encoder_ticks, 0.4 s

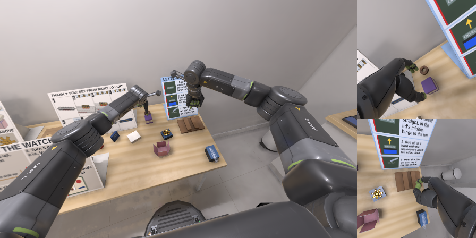R joints 82 34 -79 86 -109 96 -91, 519 -165 216, -33 27 -91, 69 -58 -42, 0, tips 33 78 95, 29 110 121, 5 41 64, -10 38 59, -22 37 55. L joints 73 6 -77 41 42 -58 51, 692 79 116, 0 0 -100, -99 -13 0, 69, tips 15 -5 125, 23 -89 126, 6 -89 125, -10 -40 66, -22 -39 60. Torso joints 382. Base. Camera 73 -17 654, 67 -13 -73, -20 -98 0
2982,2430,1152,3021,804,3144,1017,0,33,78,95,29,110,121,5,41,64,-10,38,59,-22,37,55,2874,2112,1172,2517,2522,1388,2634,69,15,-5,125,23,-89,126,6,-89,125,-10,-40,66,-22,-39,60,382,0,0,2048

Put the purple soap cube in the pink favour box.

2982,2430,1152,3021,804,3143,1017,0,33,79,95,29,110,121,5,41,64,-10,38,58,-22,37,54,2845,2096,1169,2478,2505,1429,2636,69,15,-5,125,24,-89,126,6,-89,125,-10,-40,66,-21,-39,60,382,0,0,2048
